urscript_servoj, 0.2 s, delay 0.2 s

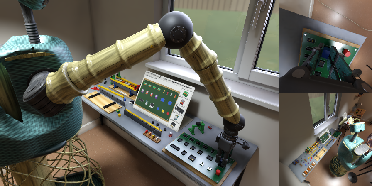R joints 123 18 -8 88 -5 -33 52, 782 -470 791, -1 1 -100, -92 -38 0, 21. Torso joints 624. Base. Camera 167 -936 1515, 32 82 -47, 93 -37 -1
servoj([2.1409, 0.3186, -0.1430, 1.5385, -0.0803, -0.5817, 0.8994])
rq_move(207)
set_torso([0.624])
set_base([0.000, 0.000, 0.0000])

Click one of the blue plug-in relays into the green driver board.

servoj([2.1404, 0.3164, -0.1429, 1.5469, -0.0798, -0.5684, 0.9002])
rq_move(255)
set_base([0.000, 0.000, -0.0003])
